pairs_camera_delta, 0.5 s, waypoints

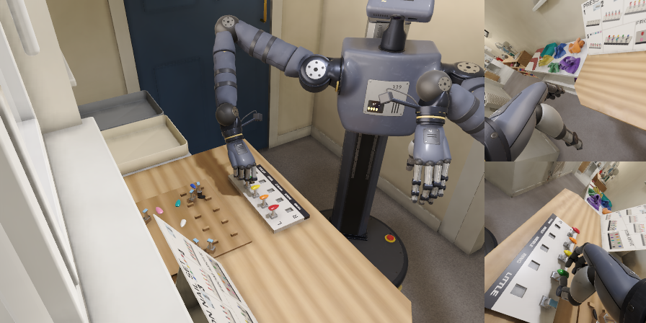R 15 59 1302, 2 81 59, 44 52 -73, 10, tips 18 29 107, 17 65 108, 7 44 70, -10 41 61, -22 40 55. L 402 47 929, 2 80 59, 18 -59 79, 96, tips 15 12 123, 21 -106 124, 4 -106 125, -13 -107 122, -28 -104 102. Base. Camera 873, -2 -80 -59

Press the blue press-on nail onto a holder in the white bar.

R: position x=-25 y=-23 z=-11 rotation rx=+0.1 ry=+4.3 rz=+3.2 grip=+1 thumb thumb_x=+0 thumb_y=-1 thumb_z=+0 index index_x=+0 index_y=+0 index_z=+0 middle middle_x=+0 middle_y=+0 middle_z=+4 ring ring_x=+0 ring_y=+0 ring_z=+3 little little_x=+1 little_y=+0 little_z=+3 | L: position x=+0 y=+0 z=-1
